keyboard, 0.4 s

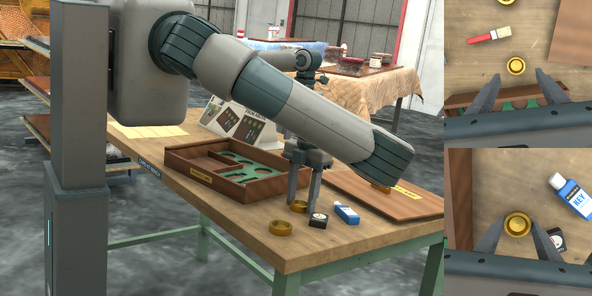R 258 509 1256, 0 100 0, 67 0 -74, 59. L 284 413 1583, 0 100 0, 67 0 -75, 75. Base. Camera 526, 2 28 96, 100 -9 0

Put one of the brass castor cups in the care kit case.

R> r10 x6
